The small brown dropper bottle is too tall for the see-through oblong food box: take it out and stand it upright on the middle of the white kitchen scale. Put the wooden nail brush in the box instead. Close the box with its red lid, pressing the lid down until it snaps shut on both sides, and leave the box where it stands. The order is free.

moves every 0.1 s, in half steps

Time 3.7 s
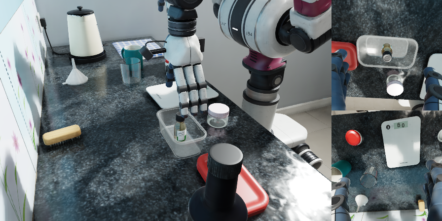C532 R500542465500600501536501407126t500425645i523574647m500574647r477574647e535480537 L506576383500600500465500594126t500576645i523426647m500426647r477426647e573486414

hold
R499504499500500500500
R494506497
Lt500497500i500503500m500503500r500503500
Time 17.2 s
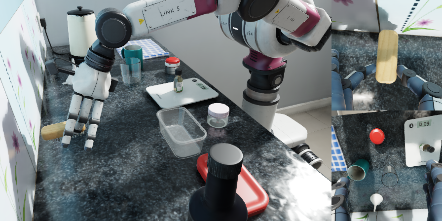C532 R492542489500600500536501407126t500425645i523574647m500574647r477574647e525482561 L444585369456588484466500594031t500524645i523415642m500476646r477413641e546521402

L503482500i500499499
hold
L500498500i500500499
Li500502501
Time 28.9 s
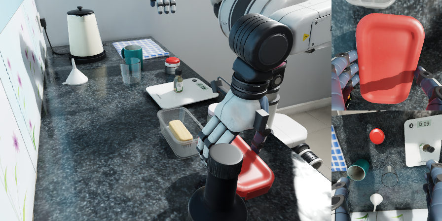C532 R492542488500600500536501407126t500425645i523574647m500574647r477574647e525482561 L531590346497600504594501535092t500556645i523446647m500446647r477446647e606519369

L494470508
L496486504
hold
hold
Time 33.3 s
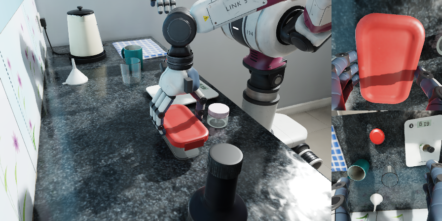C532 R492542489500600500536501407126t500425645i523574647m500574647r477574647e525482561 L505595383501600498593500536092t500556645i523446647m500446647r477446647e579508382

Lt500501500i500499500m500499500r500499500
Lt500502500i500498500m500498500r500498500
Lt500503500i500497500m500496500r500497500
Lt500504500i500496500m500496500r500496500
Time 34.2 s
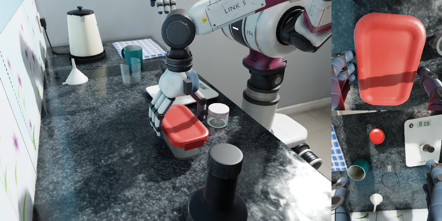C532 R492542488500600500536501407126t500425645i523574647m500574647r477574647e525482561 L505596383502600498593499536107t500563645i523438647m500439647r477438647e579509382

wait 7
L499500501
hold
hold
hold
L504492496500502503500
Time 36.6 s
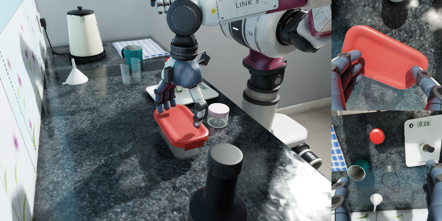C532 R492542488500600500536500407126t500425645i523574647m500574647r477574647e525482561 L507588382498600502561502421086t500551646i523448647m500448647r477448647e585515375

L499514499500562500500t500506499
L500518500500536500500
L500520500
L500522500
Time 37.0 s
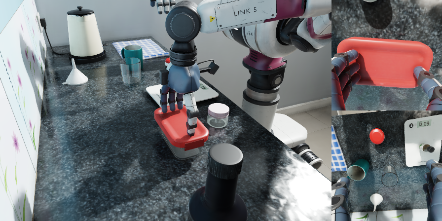C532 R492542488500600500536501407126t500425645i523574647m500574647r477574647e525482561 L507592382499600502535502406095t500557645i523444647m500445646r477445647e585518373

L501524501
L501532499
L501538496
L501538496m500499500
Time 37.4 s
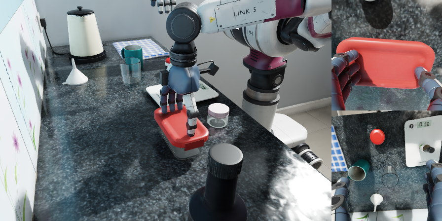C532 R493542489500600500536500407126t500425645i523574647m500574647r477574647e525482561 L507592382498600501535502406096t500559644i523445646m500445646r477445647e584518374

hold
L501538496t500498501
Lr500498500
hold
L501530496t500497502i500498501m500498501
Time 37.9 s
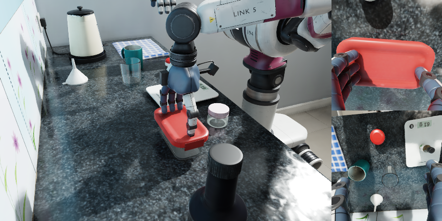C532 R493542489500600500536500407126t500425645i523574647m500574647r477574647e525482561 L507592382498600501535502406097t500559644i523445646m500445646r477445646e584518374

L503514497
L501500499t500497502
L500488500t500497501
L500480500501486501500t500505501i500494500m500493500r500494500
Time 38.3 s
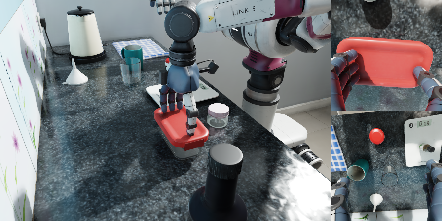C532 R492542488500600501536501407126t500425645i523574647m500574647r477574647e525482561 L507591382499600502536502407096t500556646i523443647m500443647r477443647e584517374

L501480501501460501500t500506500m500495500r500495500e506490503
L501488501500432500500t500506499e503488506
L500496500500410500500i500499499m500499499e501482510
L499500501499398499500t500502499
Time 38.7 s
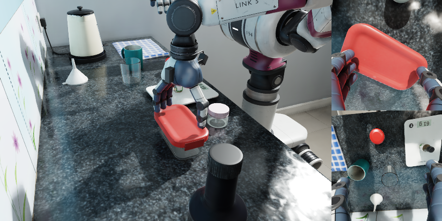C532 R492542488500600500536501407126t500425645i523574647m500574647r477574647e525482561 L507588382498600501578502438106t500562645i523438647m500438647r477439647e585515375

L499500504499394499500
L500502503499396499500e494478517
L499504499500400500500
L499508499501412499500
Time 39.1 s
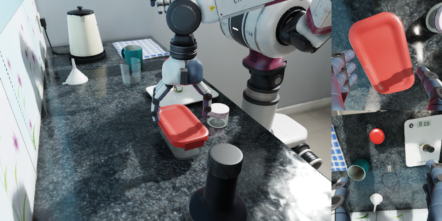C532 R492542488500600501536501407126t500425645i523574647m500574647r477574647e525482561 L506589382499600499600501507108t500563645i523438646m500438646r477439647e584509379

L499508499501428499500
L500514500500450500500
L500524500
L500528500e496512493
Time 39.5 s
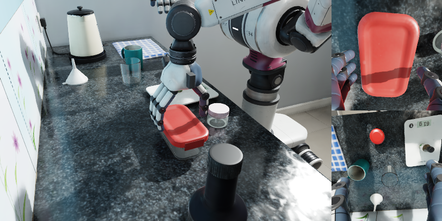C532 R492542488500600500536501407126t500425645i523574647m500574647r477574647e525482561 L506592382500600499594501535108t500563645i523438646m500438646r477439647e582507381

L500526500500500500500
L501520499t500497501i500502501m500502501r500501501
L501512499t500493501i500504501m500504501r500503501
L500506500t500495500i500506500m500505500r500506500
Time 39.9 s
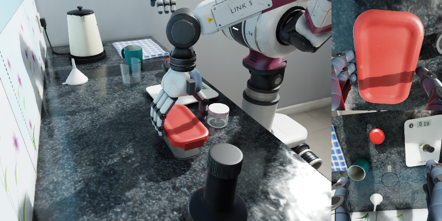C532 R492542488500600500536501407126t500425645i523574647m500574647r477574647e525482561 L506595382499600499593501536102t500559646i523441647m500440647r477440647e581509380

L500504500i500504500m500509500r500509500
Li500504500m500504500r500503500
Lt500501500i500499500m500504500r500499500
L500500500t500495501i500504500r500502500
L500496500t500485502i500508501m500508501r500508501
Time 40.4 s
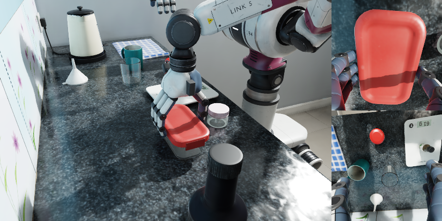C532 R492542488500600500536501407126t500425645i523574647m500574647r477574647e525482561 L506595382500600499593501536095t500558645i523445647m500445647r477445647e581509380

L500490500t500477501i500512501m500512501r500512501
L500486500
L500488500t500477499i500513500m500514500r500513500
hold
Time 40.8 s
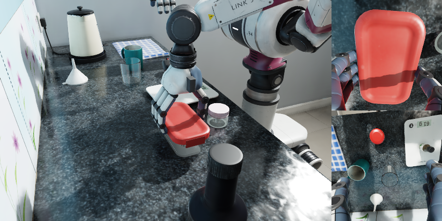C532 R492542488500600500536501407126t500425645i523574647m500574647r477574647e525482561 L506593382499600499593501535092t500556646i523446647m500446647r477447647e582508381

L497496500
hold
hold
hold
L501506501
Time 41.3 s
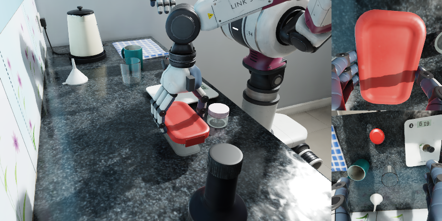C532 R492542488500600500536501407126t500425645i523574647m500574647r477574647e525482561 L506593382499600499593501535092t500556645i523447647m500447647r477447647e582508381

L501510504
L500514506
L501514504t500483500i500509500m500510500r500509500
L501510501t500494500i500503500m500503500r500503500
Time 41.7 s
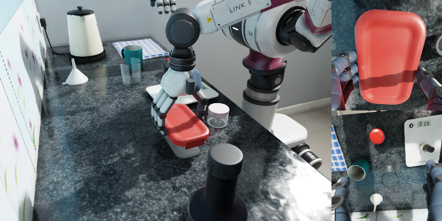C532 R492542488500600500536501407126t500425645i523574647m500574647r477574647e525482561 L506595383499600499593501536092t500556645i523446647m500447647r477447647e581509381

Lt500501500i500499500m500499500r500499500
Lt500502500i500498500m500498500r500498500
Lt500503500i500497500m500497500r500497500
Lt500504500i500496500m500496500r500496500
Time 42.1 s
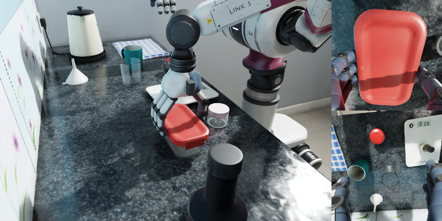C532 R492542488500600500536501407126t500425645i523574647m500574647r477574647e525482561 L506596383500600499593501536098t500559645i523443647m500444647r477444647e581509381

Lt500506500i500494500m500494500r500494500
Lm500495500
Lt500503500
Lr500498500
Lm500499500
hold
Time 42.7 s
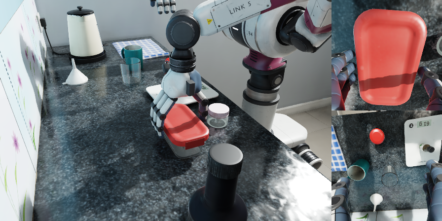C532 R492542488500600500536501407126t500425645i523574647m500574647r477574647e525482561 L506596383499600499593501536109t500564645i523438647m500438647r477438647e581509381

L500496500t500503500i500496500m500496500r500496500
L500482500t500506500i500493500m500494500r500494500
L501464501t500503500i500496500m500496500r500497500
L503440503t500509500i500492500m500492500r500492500
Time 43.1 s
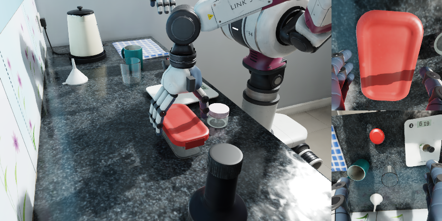C532 R492542488500600500536501407126t500425645i523574647m500574647r477574647e525482561 L506592383499600499593501535119t500569645i523433647m500433647r477433647e582507381

L507420504t500507500e521478507
L510410504i500495500m500495500e525476509
L514414506e524476510
L514430506
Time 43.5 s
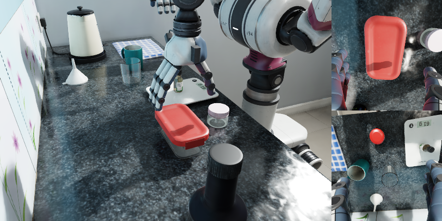C532 R492542488500600500536501407126t500425645i523574647m500574647r477574647e525482561 L508575384499600499593501536126t500576645i523426647m500426647r477426647e587502383

L511450503
L506474500
hold
hold
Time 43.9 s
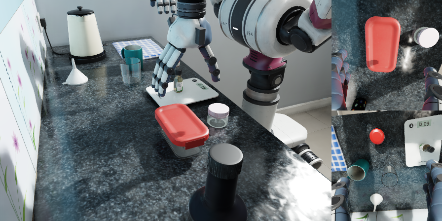C532 R492542488500600500536501407126t500425645i523574647m500574647r477574647e525482561 L510568384499600499593501536126t500576645i523426647m500426647r477426647e590500384

hold
hold
hold
hold
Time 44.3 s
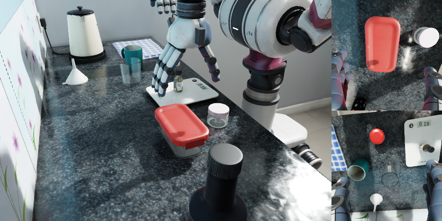C532 R492542488500600500536501407126t500425645i523574647m500574647r477574647e525482561 L510568384499600499593501536126t500576645i523426647m500426647r477426647e589500384

hold
hold
hold
hold
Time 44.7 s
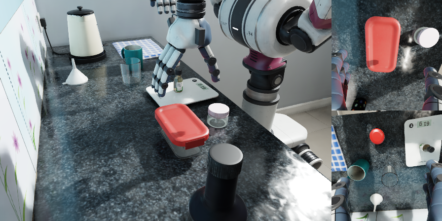C532 R492542488500600500536501407126t500425645i523574647m500574647r477574647e525482561 L510568384499600499593501536126t500576645i523426647m500426647r477426647e589500384

done
